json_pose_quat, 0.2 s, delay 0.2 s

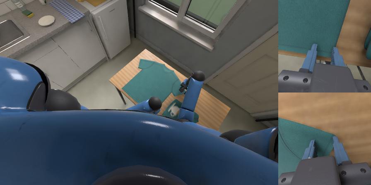R 470 -277 857, 1 0 -100, -52 -86 0, 40. L 246 -45 859, 0 0 -100, -51 -86 0, 36. Base. Camera 85 11 1620, 36 8 -93, 21 -98 0
{"right": {"position": [0.470, -0.277, 0.857], "rotation": [0.000, 0.963, -0.269, 0.003], "gripper": 0.040}, "left": {"position": [0.246, -0.045, 0.859], "rotation": [0.001, 0.964, -0.264, 0.001], "gripper": 0.036}, "base": [0.000, 0.000, 0.000]}

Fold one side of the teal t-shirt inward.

{"right": {"position": [0.470, -0.277, 0.849], "rotation": [0.000, 0.963, -0.269, 0.001]}, "left": {"position": [0.245, -0.045, 0.850]}}
